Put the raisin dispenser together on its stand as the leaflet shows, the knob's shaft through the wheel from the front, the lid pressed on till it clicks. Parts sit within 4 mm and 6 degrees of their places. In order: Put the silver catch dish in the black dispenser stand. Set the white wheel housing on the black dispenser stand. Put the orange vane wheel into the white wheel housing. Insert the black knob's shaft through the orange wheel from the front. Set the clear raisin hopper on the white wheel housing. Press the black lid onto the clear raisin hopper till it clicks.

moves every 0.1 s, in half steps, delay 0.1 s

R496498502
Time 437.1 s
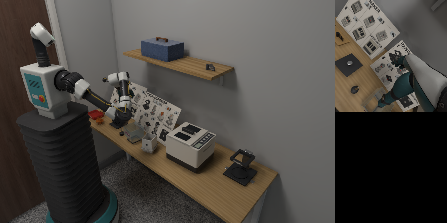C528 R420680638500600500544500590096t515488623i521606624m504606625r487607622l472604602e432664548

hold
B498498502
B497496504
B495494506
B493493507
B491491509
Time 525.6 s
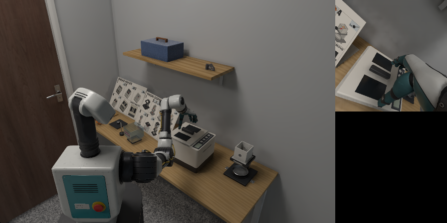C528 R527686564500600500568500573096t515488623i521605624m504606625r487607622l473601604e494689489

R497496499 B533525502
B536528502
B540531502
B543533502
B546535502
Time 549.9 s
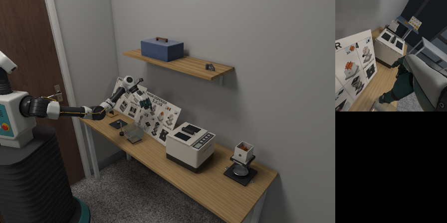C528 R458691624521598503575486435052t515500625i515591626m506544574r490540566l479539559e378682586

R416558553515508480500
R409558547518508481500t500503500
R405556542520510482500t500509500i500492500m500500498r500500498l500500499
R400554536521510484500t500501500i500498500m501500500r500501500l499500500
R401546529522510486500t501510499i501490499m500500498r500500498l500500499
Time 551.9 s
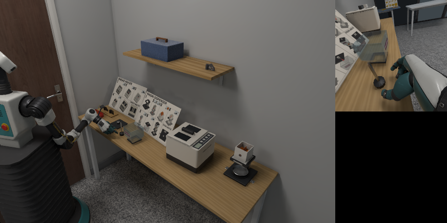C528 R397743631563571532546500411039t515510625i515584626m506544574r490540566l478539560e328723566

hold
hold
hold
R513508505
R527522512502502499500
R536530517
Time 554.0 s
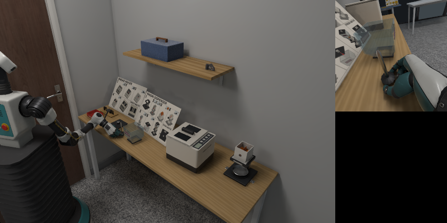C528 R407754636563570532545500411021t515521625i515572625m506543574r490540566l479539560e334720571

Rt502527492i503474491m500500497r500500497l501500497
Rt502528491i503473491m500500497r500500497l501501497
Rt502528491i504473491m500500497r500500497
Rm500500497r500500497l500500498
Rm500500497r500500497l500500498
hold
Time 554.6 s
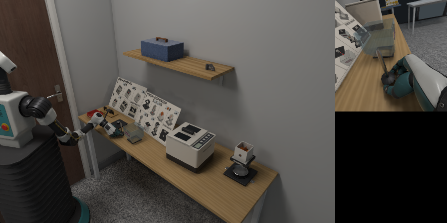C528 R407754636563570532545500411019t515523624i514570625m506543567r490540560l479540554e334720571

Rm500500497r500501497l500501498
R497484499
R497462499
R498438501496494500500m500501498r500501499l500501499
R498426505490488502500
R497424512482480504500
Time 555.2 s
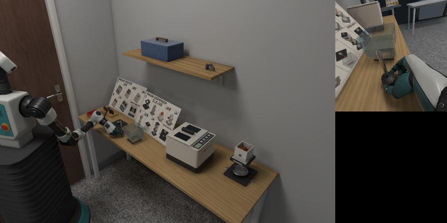C528 R407747637562571533547499412019t515523624i514570625m506544564r490541557l478541552e335720571

R496430521477472504500m500501499r499501499l500501499
R494438527473468503500
R495444528472468501500
R493444529470468502500
R494446527473468503500
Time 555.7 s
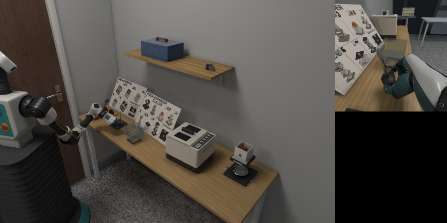C528 R406732642553579531566484427019t515523624i514570625m506545563r490542556l478542551e335718575

R494446527473466503500
R494446527473466503500
R494446527473468503500
R494446527473468503500
R494446527473468503500
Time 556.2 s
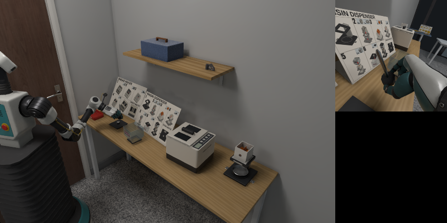C528 R404721648542587524584473452019t515523624i514570625m506545563r490542556l478542551e337715580

R494446527473468503500
R495444528473468503500
R493442529471466504500
R493444529471468504500
R495446528473468503500
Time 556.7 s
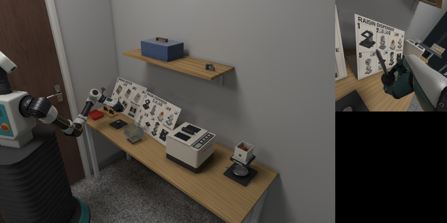C528 R403709655534593513593468484019t515523624i514570625m506545563r490542556l478542551e338709588

R495448528474468505500t501527492r500501500
R495448528474466505500
R493446529473466503500
R493446529473468503500
R493446529473468503500
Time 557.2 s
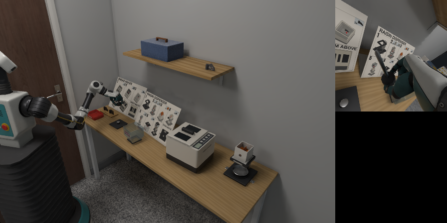C528 R402697662529596500594471516020t514523624i514570625m506545563r490543556l478542551e340701597

R493448527473470503500
R493456523477472504500
R495464518484478503500
R496476511490486502500
R497486503
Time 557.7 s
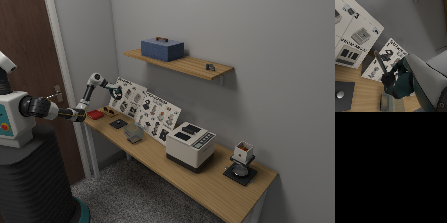C528 R402687667527595488589480541020t514523624i514570625m506545563r490543556l478542551e341692604

hold
hold
hold
R497496499 B500498498
R497496499499500498500 B500493496
B500487492
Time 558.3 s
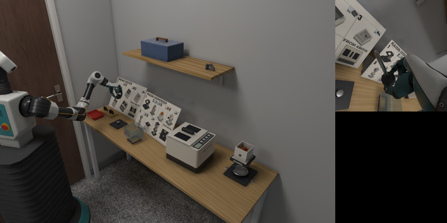C528 R402686667527595487588480543020t514523624i514570625m506545563r490543556l478542551e342691604

B500482489
B500478486
B500473483
B500468479
B500464477
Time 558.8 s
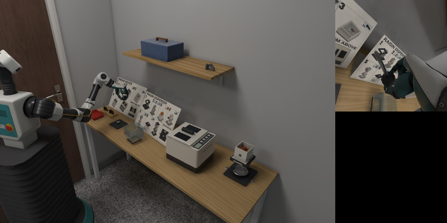C528 R419686659527595486590480538020t514523624i514570625m506545563r490543556l478542551e358691597

B499459474
B499454471
B499451469
B499448467
B499445465
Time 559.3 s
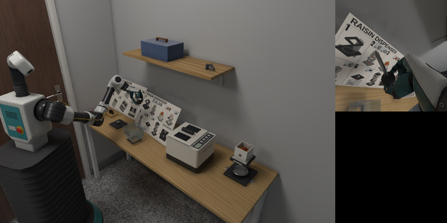C528 R448686641526595483593480530020t514523624i514570625m506545563r490543556l478542551e380691586

B499444464
B499441462
B498439461
Rt504528491 B498438461
B498435459
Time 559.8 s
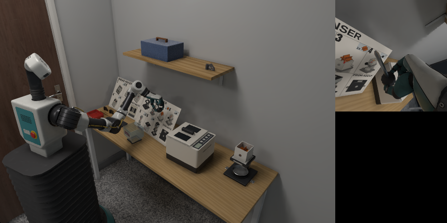C528 R492687606523595480597480516020t514523624i514570625m506545563r490543556l478542551e420691559

B498436459
B498436459
R494494501500500500500 B498436459
B499437460
B499438461
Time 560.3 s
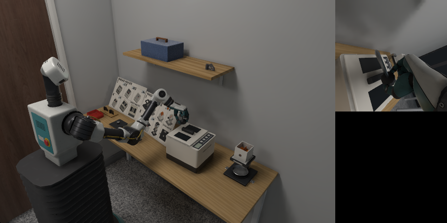C528 R528687569520595477598480504020t515523624i514570625m506545563r490543556l478542551e447691536

B498440462
B498442463
B499444464
B499447466
B499451469
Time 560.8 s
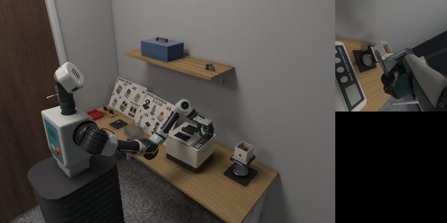C528 R559686526517595474598480490020t515523624i514570625m506545563r490543556l478542551e474691504

Rt502527491 B499454471
B499458473
B499462476
B500466479
B500471481
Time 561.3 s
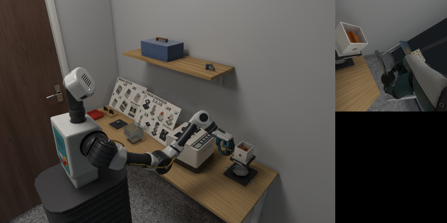C528 R578686491514595473596480480019t515523624i514570625m506545563r490543556l478542551e491691479

B500476484
B500481488
B500486492
B500491494
hold
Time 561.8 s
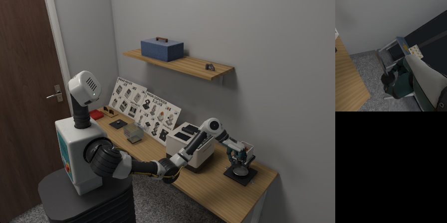C528 R587686473512595472595480475019t515523624i514570625m506545563r490543556l478542551e499691465

hold
hold
hold
hold
R498516501496494502500
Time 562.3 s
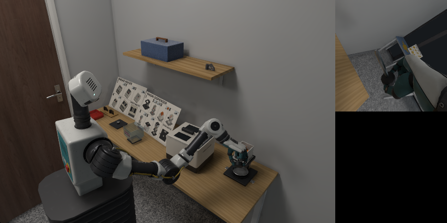C528 R587686472512595472595480475019t515523624i514570625m506545563r490543556l478542551e500691464

R495536504490486502500
R491562510485476505500
R489574514483472506500
R489584514481468506500
R490586511479468507500
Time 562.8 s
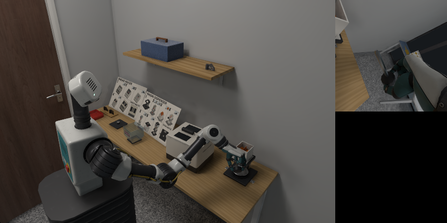C528 R586697473514593466598482489019t515523624i514570625m506545563r490543556l478542551e496697462

R491586509479466507500
R489586509479468507500
R489584509478468505500
R489586509478468505500
R491586509479466507500
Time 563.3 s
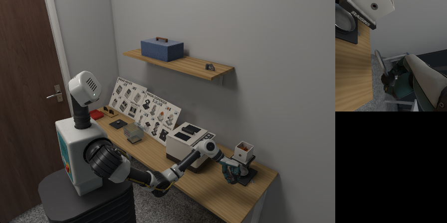C528 R585718475519587454598488518019t515523624i514570625m506545563r490543556l478542551e487707458

R491586509479468507500
R491586509480470505500t501527492
R491582509479476503500
R492574506479484498500
R494560505480492494500
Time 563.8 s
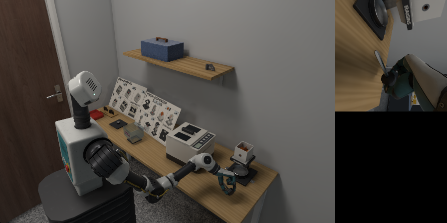C528 R584739476527579445590498543019t514523624i514570625m506545563r490543556l478542551e481713455

R493548503478498490500
R495532504477500488500
R495520504479500487500
R497508503484498489500
R496502502
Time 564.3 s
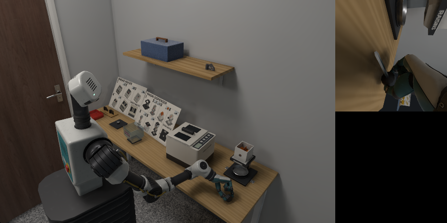C528 R583750477535565432589500546020t514523624i514570625m506545563r490543556l478542551e478713456

R498498501497500497500
hold
hold
hold
hold
hold
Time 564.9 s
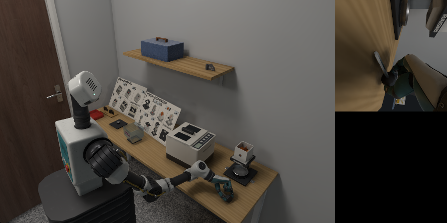C528 R583750477536562430589500546020t513523624i514570625m506545563r490543556l478542551e478713457

Rt501514497i502486497
Rt499500500i500499500
Rt500498500i500502500
Rt500496500i500504500
Rt501492500i500508500m500499503r500499502l500499501
Ri501508500m500499506r500498504l501498504
Rt502496500i501504500r500499503l500499503
Rt501500500m500500506r500499506l501498505
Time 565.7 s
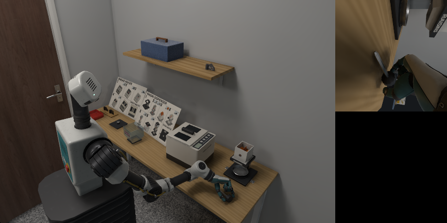C528 R583750477536562430589500546031t514515624i514578625m506544565r490542558l478541552e478713457

R497496499501500502500t501495500i500505500m500500505l500500503
R497494499506500504500m500499505r500499505l500500503
R499494498514500507500r500500502l500500502
R498494496523500512500r500500502
R499494494529500516500
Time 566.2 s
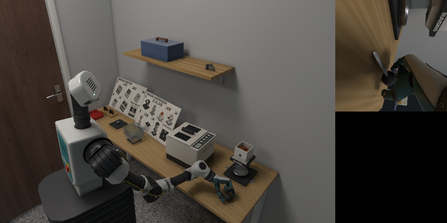C528 R583750477534567434589500546039t515509624i515584625m506543574r490540565l478540558e479714456

R499490494533500516500l501500501
R499490494536500517500
R501492493537500519500l501499501
R501494493535500519500
R501494493537500519500
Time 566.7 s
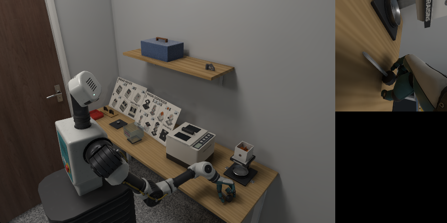C528 R583750476524585453589500546040t515509624i515584625m506543574r490540566l479540559e480714451

R499492494537500519500
R501492493536500517500
R499494494534500518500
R499496494535500519500
R499494494537500519500
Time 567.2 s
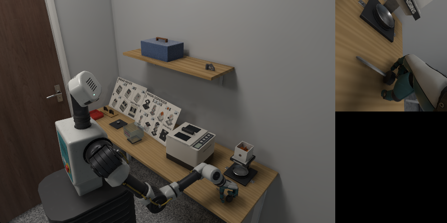C528 R583750476509598483589500546040t515509624i515584625m506543574r490540566l479539560e486714439

R501494493537500519500
R501496493537500519500
R501498493537500519500
R500498491534502518500
R500498491534500518500
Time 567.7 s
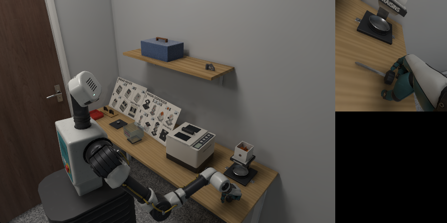C528 R583750475495599510589500546040t515509624i515584625m506543574r490540566l479539560e491712430

R499496494529500516500
R500496496525500511500
R497496499516500506500
R497496499508500503500
hold
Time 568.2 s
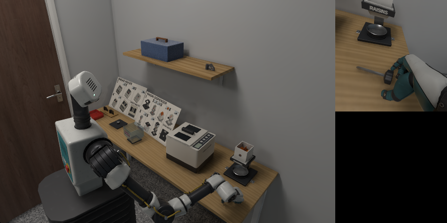C528 R583751475484594531589500546040t515509624i515584625m506543574r490540566l479539560e494709421

hold
hold
R503496501499496498500t500501500
R507496501497492499500t500506500i500495500
R507494501497492499500t500511500
Ri500495500
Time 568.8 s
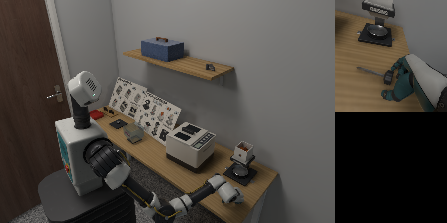C528 R584751475483594530587500549036t515512624i515582625m506543574r490540566l479539560e496708422

Rt500503500i500495500
Rt500502500i500495500
Rt500499500i500499500
Rt501508499i501493499m500500499r500500499l500500499
Rt500500499i500499500m500500501r500499500l500501500
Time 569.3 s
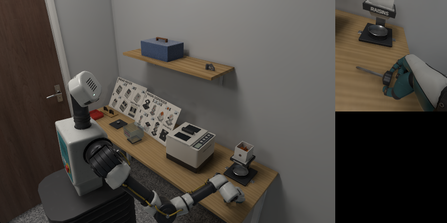C528 R585750475483594530587500549026t515518624i515576625m506543574r490540566l479539560e496708422

Rt501510498i501489498m500500499r500500499l500500499
Rt499498501i499501501m500500501r500500501l500500501
hold
Rt500508499i501492499m500500499r500500499l500500499
Rt502522494i503478494m500500497r500500497l501500497
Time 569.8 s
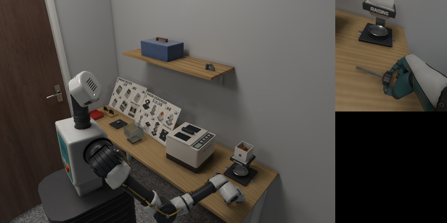C528 R585750475483594530587500549023t515520625i515574626m506543574r490540567l479539560e496708422

Rt503530491i504471490
Rm500500497r500500497l501501497
Rm500500497r500500497
Rt502527491m500500497r500500497l500500498
Rm500500497r500500497l500500498
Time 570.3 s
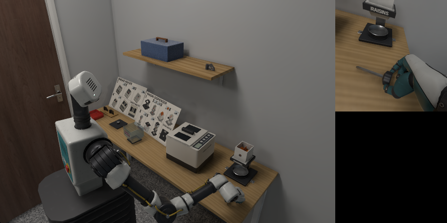C528 R585750475483594530587500549018t515524624i515570625m506543570r490540562l479540556e496708422

Rm500500497r500500497l500500498
hold
Rm500500497r500501498l500501498
hold
R497484499
R496462500m500501499r500501499l500501499
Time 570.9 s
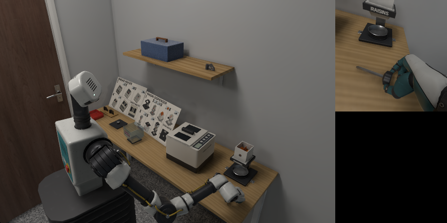C528 R585750475483594530587500549018t515524624i515571625m507543564r490541558l479541552e496708422

R495442502502504499500
R492432506503514497500
R490438511503526497500m500501499r499501499
R487450515504534494500
R488460518504538494500
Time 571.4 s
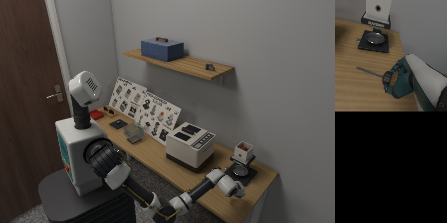C528 R584739476487594532591498542018t515524624i515571625m506544563r490542557l478542551e495709420

R488464516506538493500
R488462518506540493500
R486462517506540493500
R485462520504540494500
R484464518503540492500
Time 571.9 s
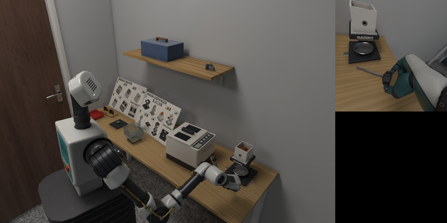C528 R582730480505592538599491507019t515524624i515571625m506545563r490542556l478542551e486715428

R485464520505540491500
R484466518505540491500
R487464519506540493500
R486462517504540494500
R487462519504540494500
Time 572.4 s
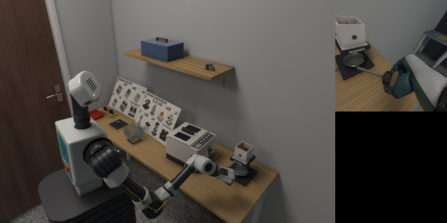C528 R580723484522590537596486477019t515524624i515571625m506545563r490542556l478542551e480717439

R485462520503540492500
R486464522505540491500
R486464522505540491500
R490466522504538494500
R494470525504536494500
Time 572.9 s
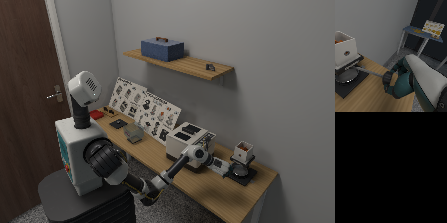C528 R578714489540587530581482444019t515524624i515571625m506545563r490542556l478542551e475714458

R506480528503526497500
R519492533501514497500
R521500528
R512500517
hold
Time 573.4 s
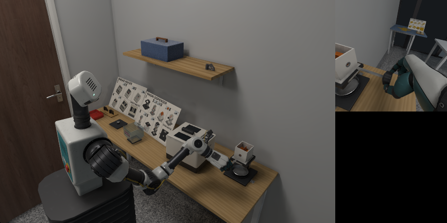C528 R581712495546585524571481432019t515524624i515571625m506545563r490542556l478542551e477710465

hold
R497496499
hold
hold
hold
